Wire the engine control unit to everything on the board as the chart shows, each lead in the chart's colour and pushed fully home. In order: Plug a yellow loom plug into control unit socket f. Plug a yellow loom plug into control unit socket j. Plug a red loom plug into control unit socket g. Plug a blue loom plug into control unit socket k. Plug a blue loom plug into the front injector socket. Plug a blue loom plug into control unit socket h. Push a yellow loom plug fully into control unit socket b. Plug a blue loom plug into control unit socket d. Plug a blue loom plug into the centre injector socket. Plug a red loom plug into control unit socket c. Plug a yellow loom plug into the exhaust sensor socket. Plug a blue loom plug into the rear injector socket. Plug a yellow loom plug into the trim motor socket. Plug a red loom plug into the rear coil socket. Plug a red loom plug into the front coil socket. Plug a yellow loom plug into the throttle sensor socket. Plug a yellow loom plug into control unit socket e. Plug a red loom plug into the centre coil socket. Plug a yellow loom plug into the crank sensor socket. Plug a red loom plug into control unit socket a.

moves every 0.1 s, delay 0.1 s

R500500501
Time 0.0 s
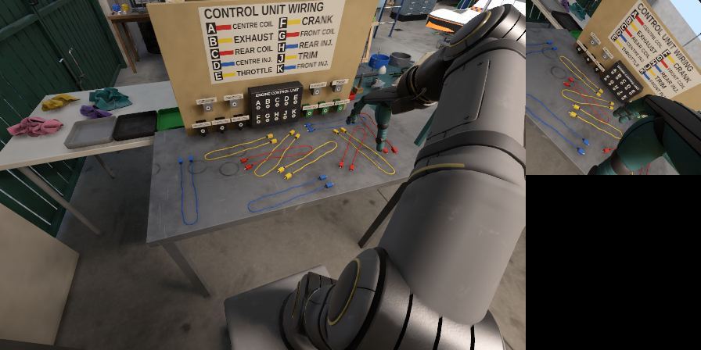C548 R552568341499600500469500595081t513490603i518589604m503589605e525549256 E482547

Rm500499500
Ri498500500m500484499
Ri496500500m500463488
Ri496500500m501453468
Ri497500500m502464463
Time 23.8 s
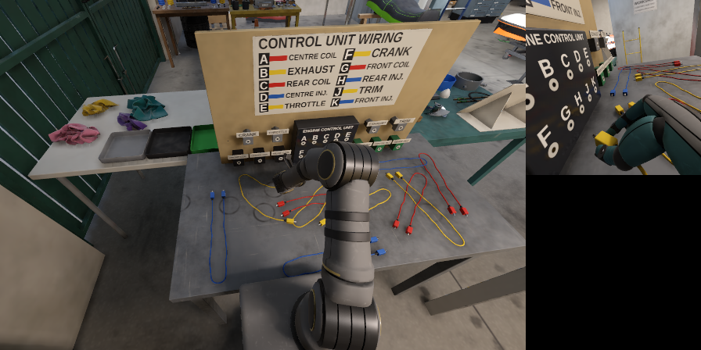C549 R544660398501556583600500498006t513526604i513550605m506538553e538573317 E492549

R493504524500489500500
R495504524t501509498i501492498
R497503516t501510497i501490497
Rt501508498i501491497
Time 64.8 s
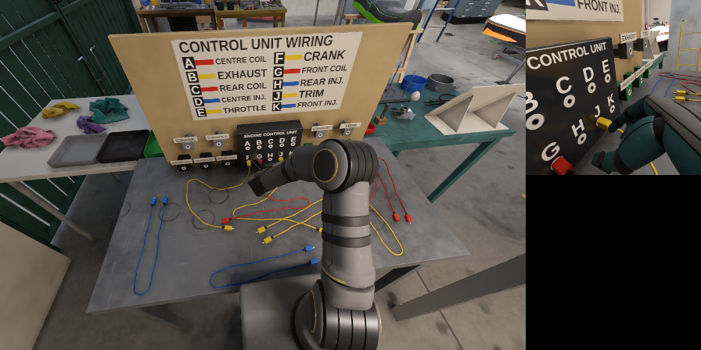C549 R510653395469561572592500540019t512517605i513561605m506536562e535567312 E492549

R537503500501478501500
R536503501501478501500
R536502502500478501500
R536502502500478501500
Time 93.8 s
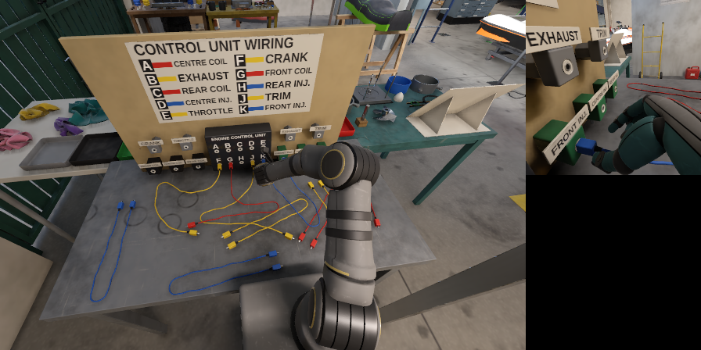C549 R524655397495563577600501506019t512517605i513562605m506536562e539572316 E492549

R511502443501528500500
R512505443501530499500
R511505443501531499500
R511506443501531499500
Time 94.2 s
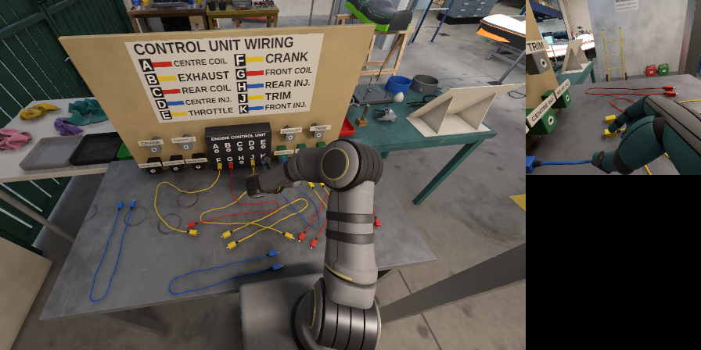C549 R528654378518562577597501477019t512517605i513561605m506536562e538571316 E492549

R511506443501531499500
R512507443501531499500e499507506
R512506443500531499500e502507506
R512506443500531499500e504506505
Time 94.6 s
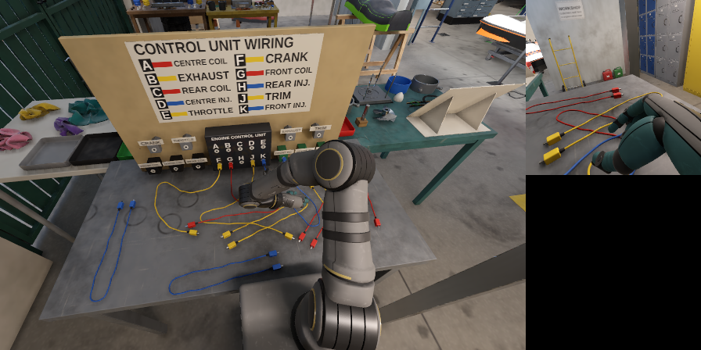C549 R534657354549560563579501438019t512518605i513561605m506537562e536573317 E492549

R512506443500531498500e505505503
R511506445501531498500e507504502
R511505448500529498500e509503501
R510505453500527499500
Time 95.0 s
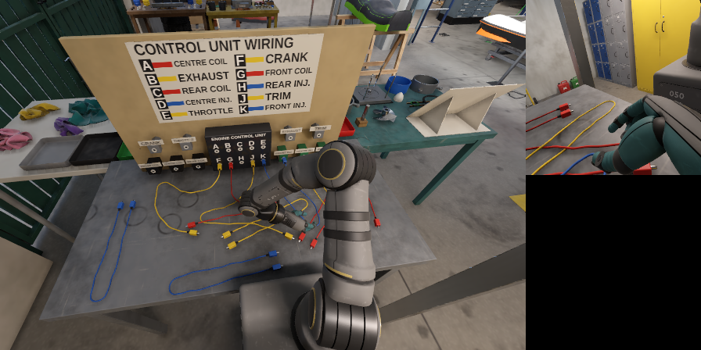C549 R538659336568558544554501416019t512518605i513561605m506537562e538574318 E492549

R509504463500521499500
R507503473500516499500
R504501485500509499500
hold
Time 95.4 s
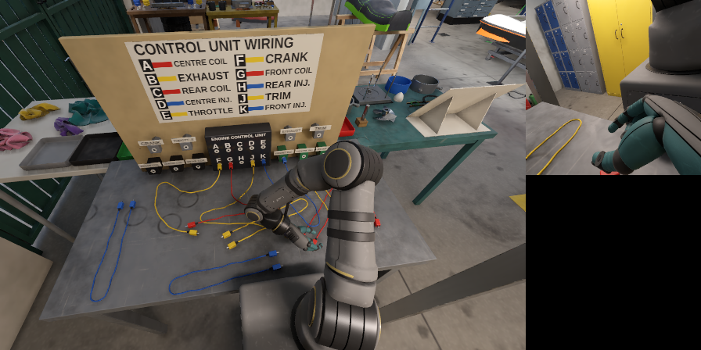C549 R542660321578557525530501404019t512517605i513561605m506537562e541574318 E492549

hold
hold
B500501500
B500508500
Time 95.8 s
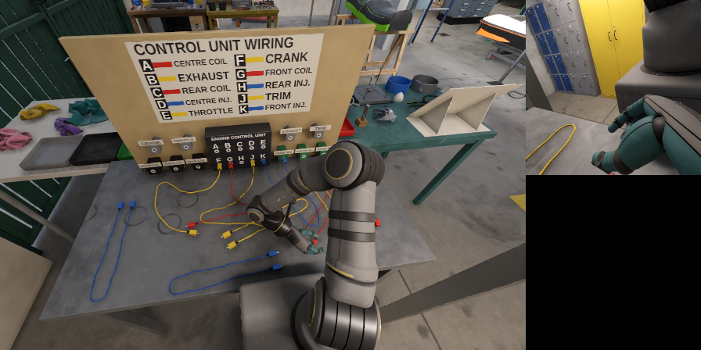C549 R542660319579557522526501403019t512517605i513561605m506537562e541574318 E492549

B500520500
B500535500
B500547500
B500556500
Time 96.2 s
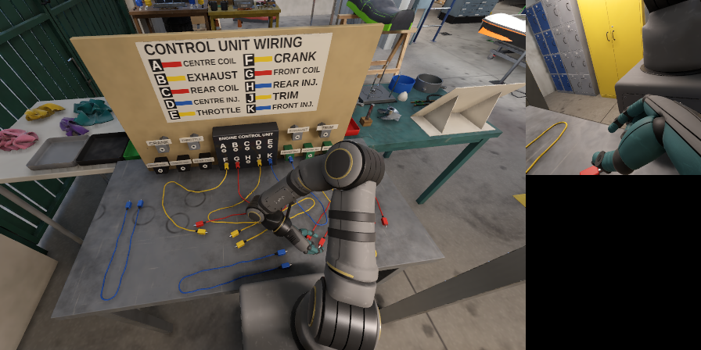C549 R542660319579557522526501403019t512517605i513561605m506537562e543574318 E492549

B500561500
B500561500
B500557500
B500550500
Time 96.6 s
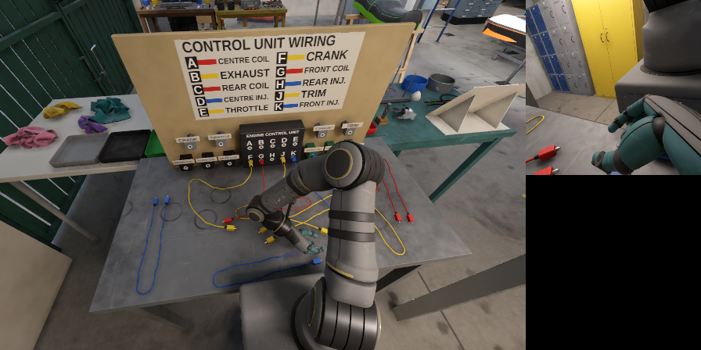C549 R542660319580557522526501403019t512517605i513561605m506537562e545574318 E492549

B500539500
B500525500
hold
hold
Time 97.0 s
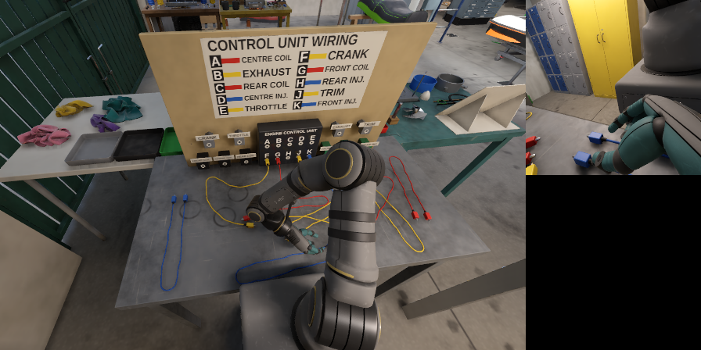C549 R543660319580556522526501403019t512517605i513561605m506537562e543574318 E492549

hold
hold
hold
hold
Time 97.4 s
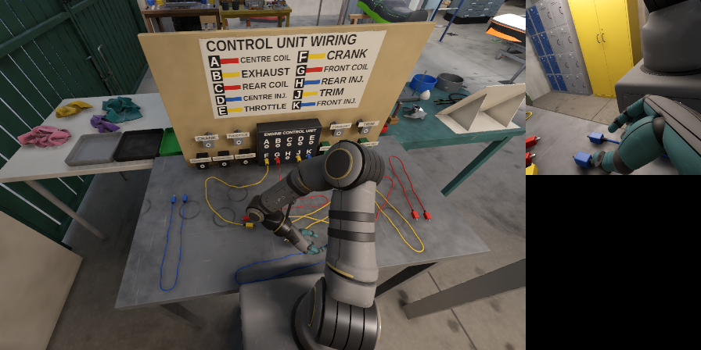C549 R542660319579557522526501403019t512517605i513561605m506537562e541574318 E492549

R501501500
R502508501
R503515501
R505518501
R505517501
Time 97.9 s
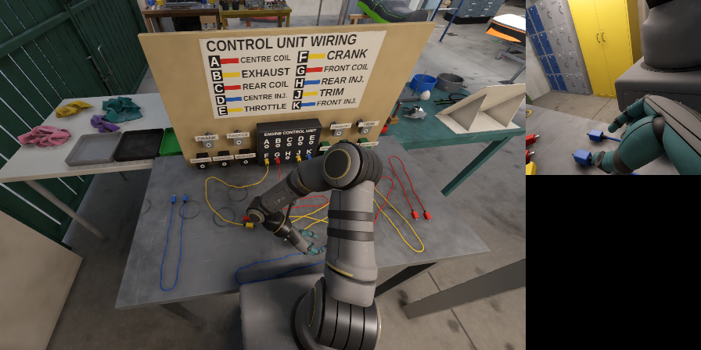C549 R543663319580557522526500403019t512517605i513561605m506537562e541576319 E492549

R504511501
hold
hold
hold
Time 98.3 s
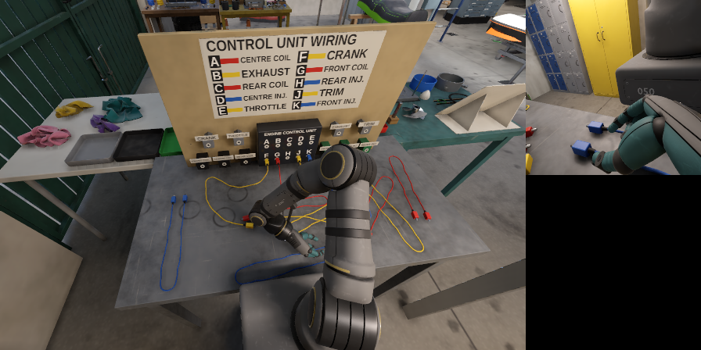C549 R544668319580557522526501403019t512517605i513561605m506537562e541579321 E492549

R509503502
R518507504
R525511506500499500500
R527514506t500503500i500497500
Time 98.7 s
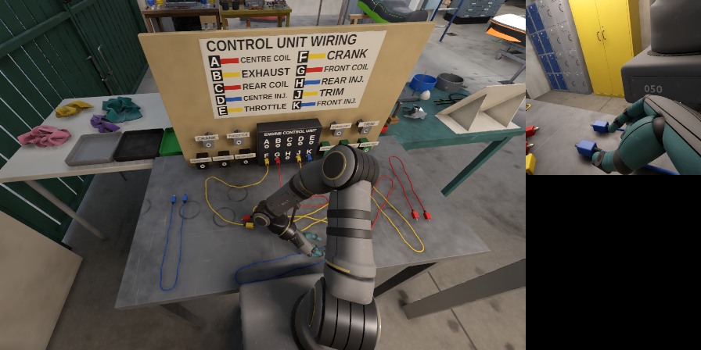C549 R548669320580557522526500403019t512517605i513561605m506537562e542579321 E492549

R522514505t500504499
R515513503t501509498i501492498m500500499
R507508501t500502500i500498500m499500500
Rt501506499i501494499m500500499
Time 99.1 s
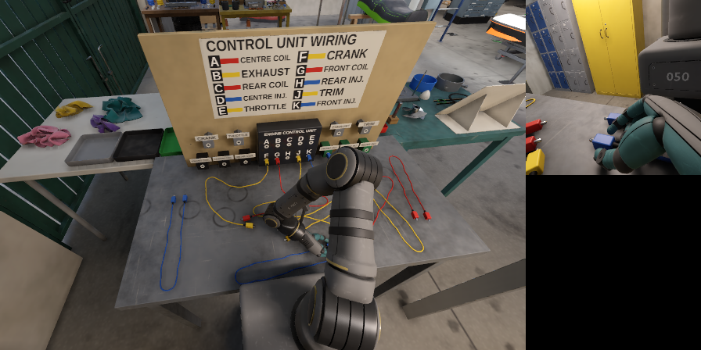C549 R555674322579557522527500404011t513523604i513556605m506537562e545582322 E492549

Rt500497501i500502501m500500501
R501500501t499500500i499500500
Rt499502501i499498501
hold
Rt499504500i500495500
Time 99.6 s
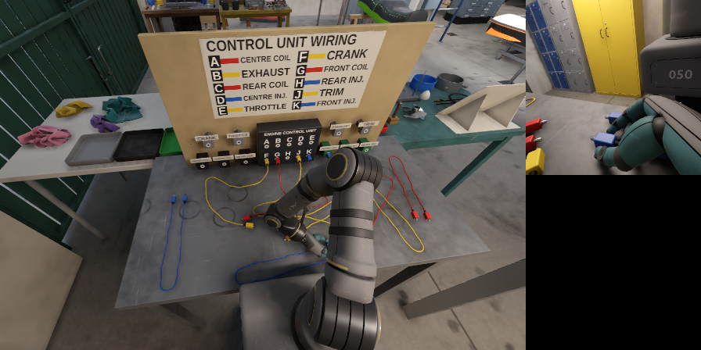C549 R555675322579557522527501404009t513524605i513555606m505536562e545582322 E492549

Rt500506500i501493500
Ri501493500
Rt499503499i500496499
Rt500509497i501491496m500500498
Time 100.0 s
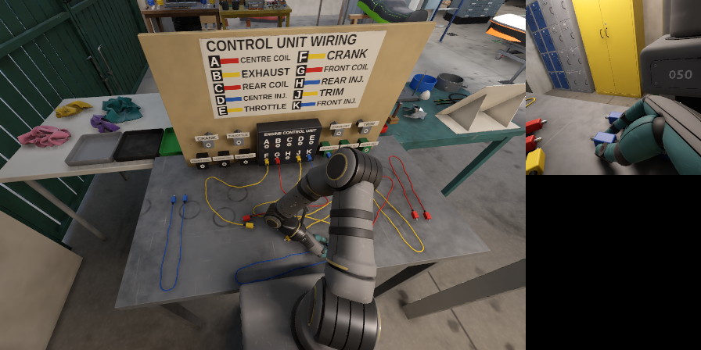C549 R555675322579557523527501404004t514527605i513551607m505536563e545582322 E492549

Rt500515494i502485493m500500497
Rt501517493i503484493
R500499500t500512496i502489496m500500497
R500489500m500500497e504493495
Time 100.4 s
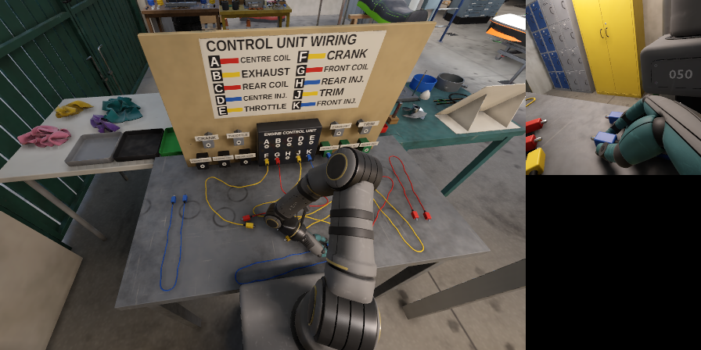C549 R555675322579557523527501404003t514528604i514550605m506537560e545582322 E492549

R500477501500499500500
R499460505500497500500m500500497
R497449509500494500500t501513496i502487496
R494443515500491500500t502516494i503485494m500500497
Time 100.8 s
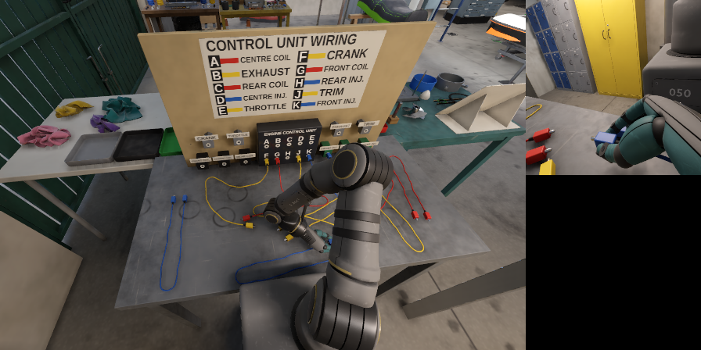C549 R555665323578557525529501404003t513528604i513550605m506537557e546576318 E492549

R493442519500489499500t502518493i503482493e494462465
R492442522499487499500t502521492i503479491m500500498
R492443525499486499500t503523490i503477489m500501498
R490447530500482499500t504525489i504475488
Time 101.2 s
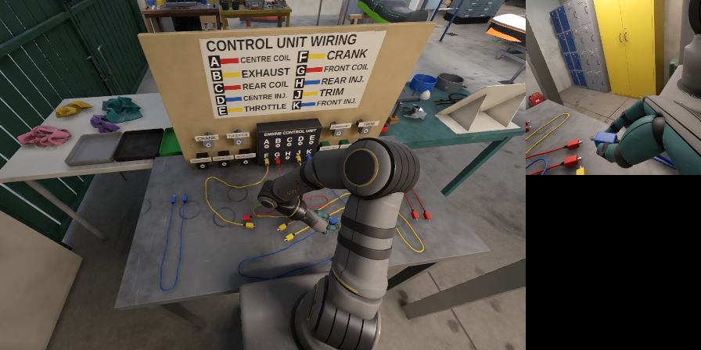C549 R552644330574557536543501410002t513529604i514550605m506537554e544562305 E492549

R488453536500479499500
R485466544500474499500
R483478550500471500500
R482490554500468500500
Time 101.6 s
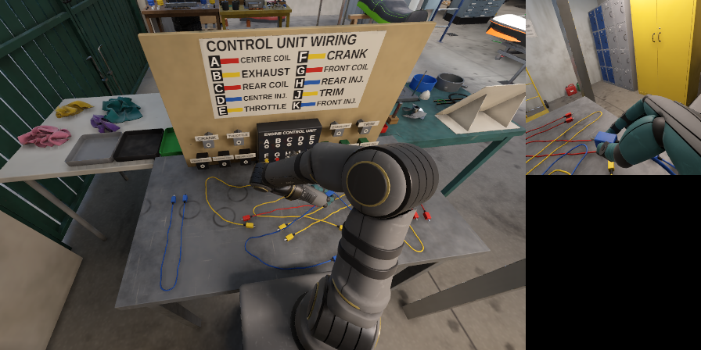C549 R547628345562557554566500425003t513529604i513550605m506538553e539554294 E492549

R482496555500467500500e503502503
R482501556501466500500e506504506
R482505557501466500500
R483515554501468500500
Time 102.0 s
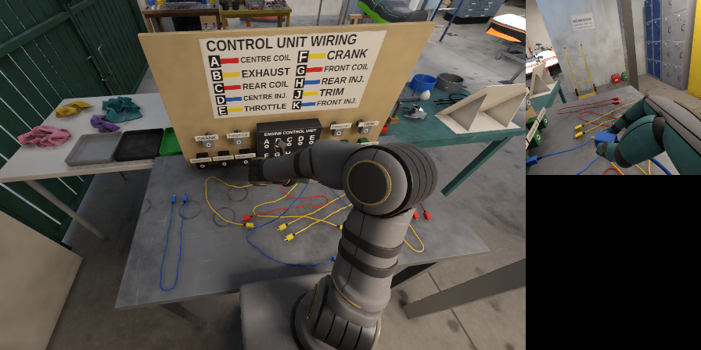C549 R539627365535557575590500457003t514529604i513550605m506538553e540554294 E492549

R484527550500470500500
R486540544500474501500
R488548538500478501500
R489553534500481501500
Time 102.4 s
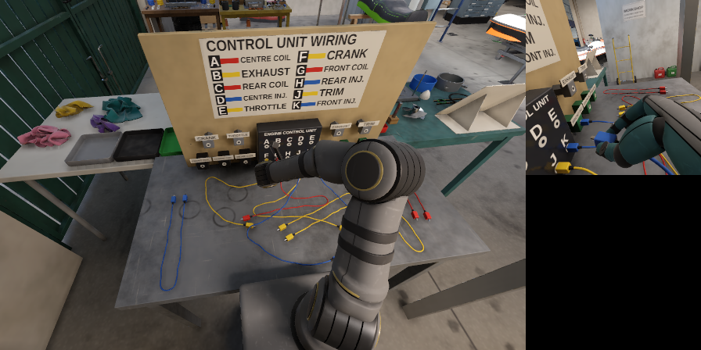C549 R532637383507557582600500491003t514529604i513550605m506538553e543559302 E492549

R491554533500483501500e508537536
R492549534500487501500e506539534
R494542535500491501500
R495530531501495500500
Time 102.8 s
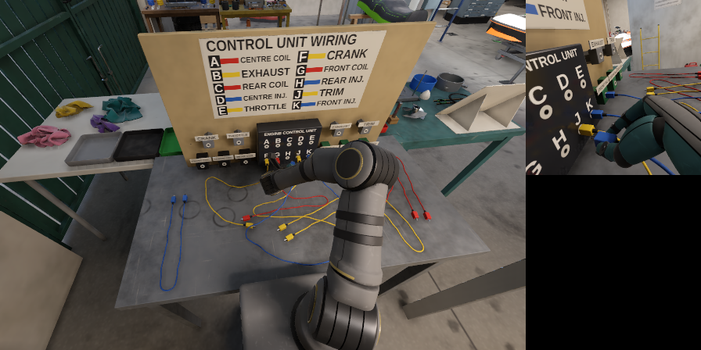C549 R528655396491557582599500510003t514529604i513550605m506538553e545572315 E492549

R497520524501497500500
R498511513
hold
Rt501519492i503482492
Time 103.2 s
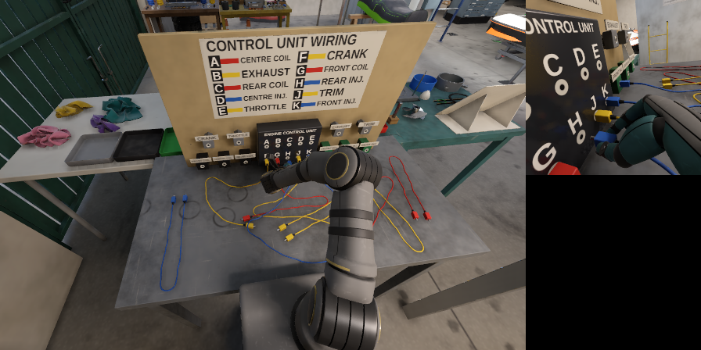C549 R527662404489556582599500514003t514529604i513550605m506538553e544581322 E492549

Rt500511496i502489496
hold
hold
R500499501499500500500
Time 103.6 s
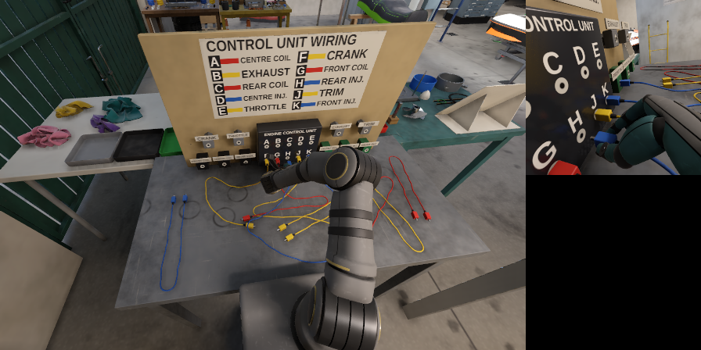C549 R527662404489556582599500514004t513528604i513550605m506538553e544581322 E492549

R500498506496500500500t501510497i502490497
R500497511493500500500i501491497
R499498512t501509497i501492497
R499499510t501508498
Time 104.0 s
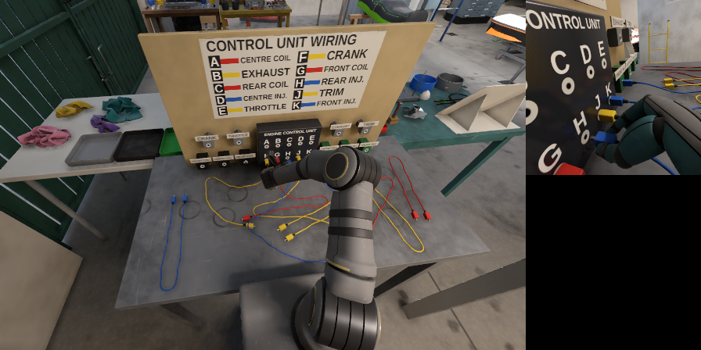C549 R527662406489561579599501514004t513528604i513550605m506538553e544581322 E492549

R499499507
R500499505i501492498
R501500504
R501500503t501511497i501491497
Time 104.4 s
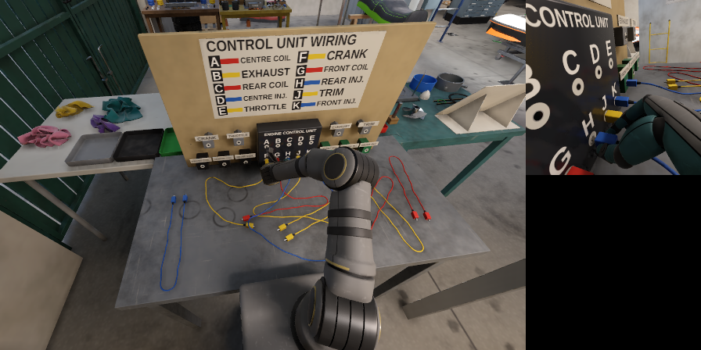C549 R526661409489562578599501514004t513528604i513551605m506538553e543582322 E492549

Rt502512496i502489496
Rt503513496i502487495
Rt503514495i502486495
R500500502t504518493i503482493
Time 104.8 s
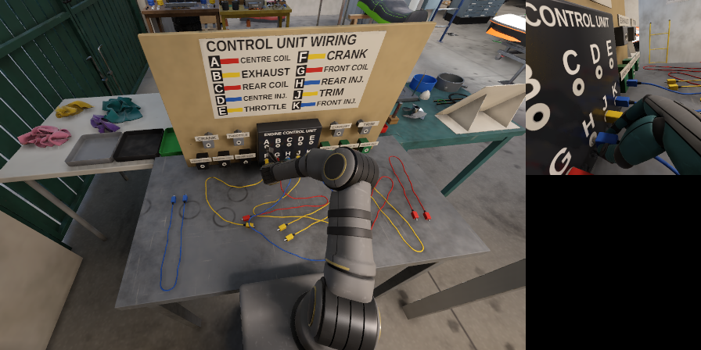C549 R526662409489562578599501514003t512528604i513550605m506538553e543582323 E492549

R499500504t504522491i504478490
R498500506t504522491
R497500507
R496500508t505522491
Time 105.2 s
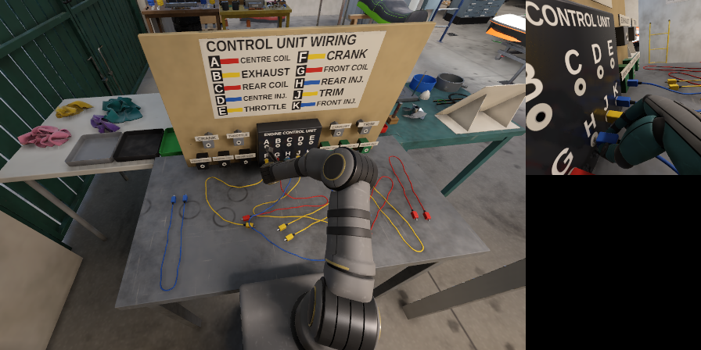C549 R526662410489562578599501514002t511529604i514551605m506538553e543583323 E492549

R496500509
R496500510
R497500509
R498500508
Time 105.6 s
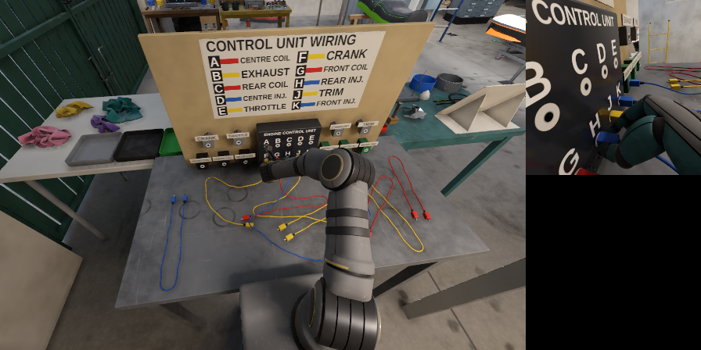C549 R526662411489562578599501513002t511530604i514551605m506538553e542584324 E492549

hold
Rt508521491
hold
hold
R499500502t504521491i504477489
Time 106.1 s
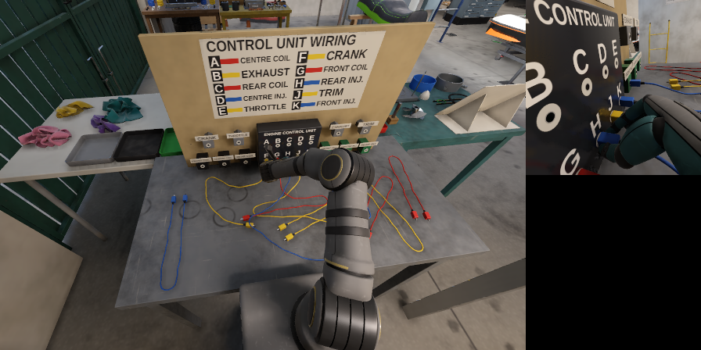C549 R526661412489562578599501513002t511530604i514551605m506538553e542584324 E492549

R500500498t503516494i502482493
R500500498t501506498i501494498
Rt500499500i501501500
Ri501501500
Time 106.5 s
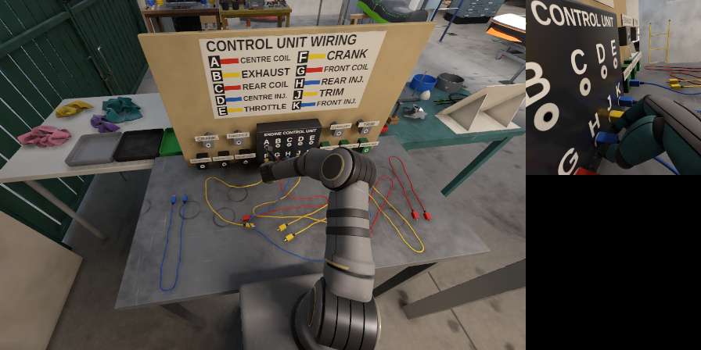C549 R526661410489562578599501514004t511529604i513552605m506538553e543583323 E492549

Rt500498500i501501500
Rt500498500i500502500
Rt500494500i500505500m500500501
Rt501491500i499509499m500499505
Ri499506500m500498506
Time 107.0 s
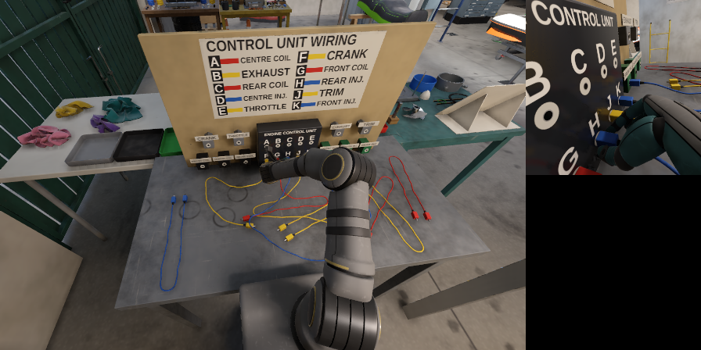C549 R526662410489562578599501514008t511526604i514555606m506538553e543583323 E492549

Rm500499506
Rm500500505
Rt501499501
hold
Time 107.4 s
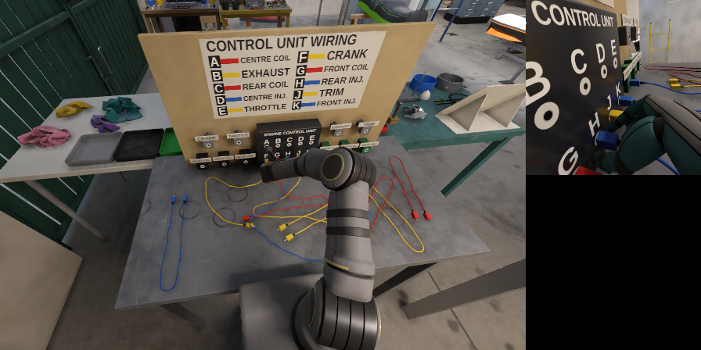C549 R526662410489562578599501514018t512518604i513561606m506536560e543583323 E492549

Rm500500501
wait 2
R502493493
R505486485
R516480475501499500500
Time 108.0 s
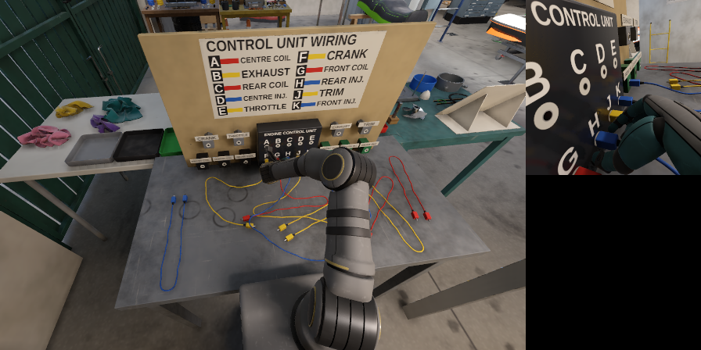C549 R526661410489562578599501514019t513518605i513561606m506536562e543582322 E492549

R529481471501498500500
R542487472501497500500e524472473
R551494476501497500500
R556500481500496500500
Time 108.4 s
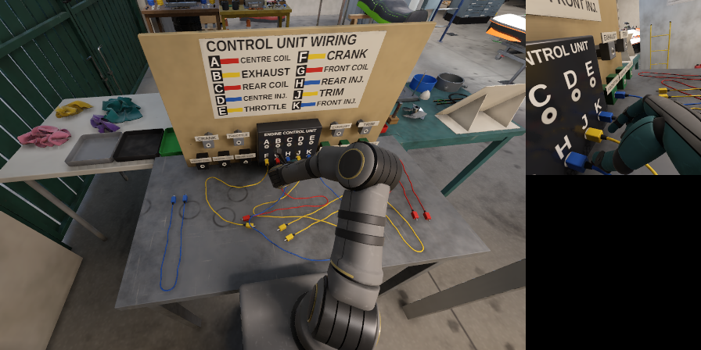C549 R535654400487560579599501516019t513518605i513561606m506536562e548572315 E492549

R557503484500496500500
R558505485501496500500
R557505485501496500500
R557505485501495500500e528499479
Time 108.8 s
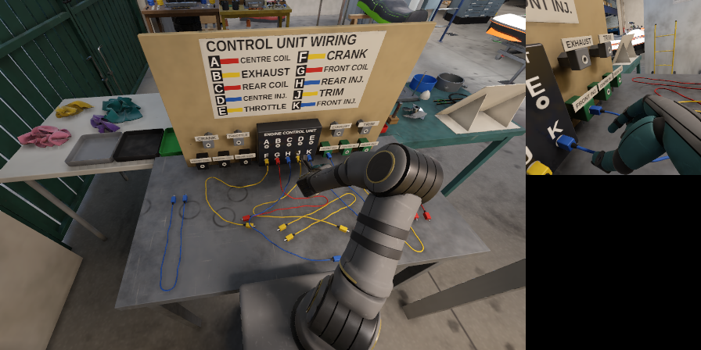C549 R558655393482559579598500522019t513518605i513561606m506536562e559567305 E492549

R557505484501495500500
R558506485501495501500
R558505485501496501500
R558506486501496500500
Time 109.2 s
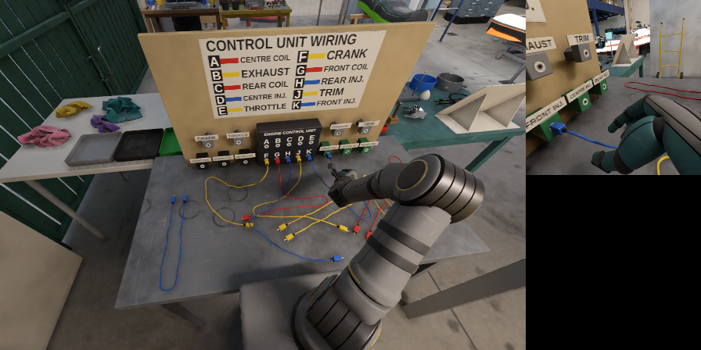C549 R576657388478558578596500527019t513518605i513561606m506536562e567567299 E492549

R557508486501496500500
R551513489501496500500
R543519492501497500500
R526522497501498500500
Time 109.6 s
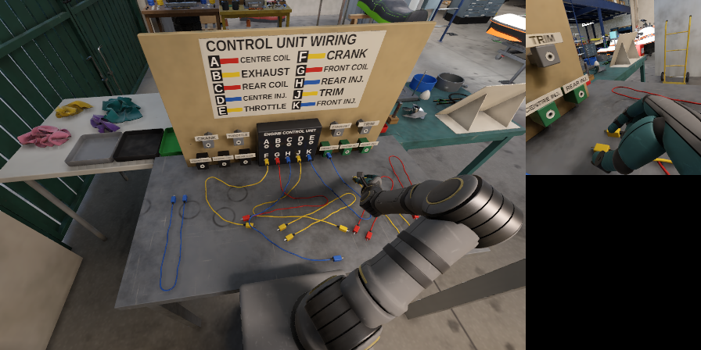C549 R596660383474558577595501532019t513518605i513561606m506536562e578572292 E492549

R512520501
R502513502
R500506502
R499502501500500500500
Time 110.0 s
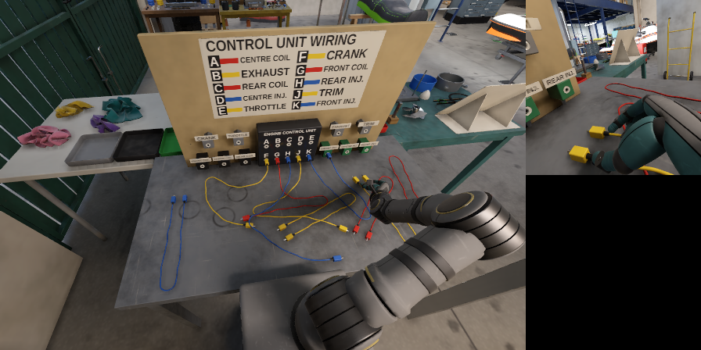C549 R603667383472557577594500534019t513518605i513561606m506536562e584579291 E492549

R500500500
hold
hold
R496503508500498500500
R491507516500497500500
